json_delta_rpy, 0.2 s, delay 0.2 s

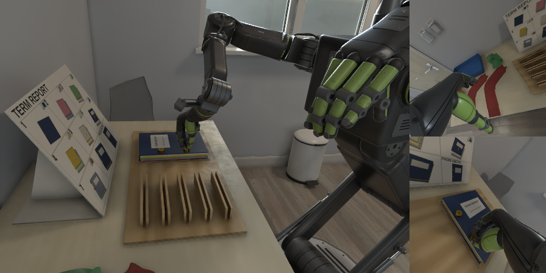R 478 -207 61, 1 0 -100, 24 -97 0, 6, tips 15 36 125, 24 58 126, 6 57 126, -10 41 66, -21 39 59. L 442 299 342, 0 0 -100, -100 0 0, 96, tips 15 12 123, 21 -106 124, 4 -106 125, -13 -107 122, -28 -104 102. Base. Camera 760 540 466, -38 -82 -43, -92 39 6

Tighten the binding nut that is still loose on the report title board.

{"right": {"position": {"x": -0.2, "y": -0.2, "z": 0.6}, "rotation": {"roll": 0.1, "pitch": 0.0, "yaw": 3.1}, "grip": 0.00, "middle": {"middle_x": 0.0, "middle_y": -1.0, "middle_z": 0.4}}, "left": {"position": {"x": -0.1, "y": -0.4, "z": 0.1}}}
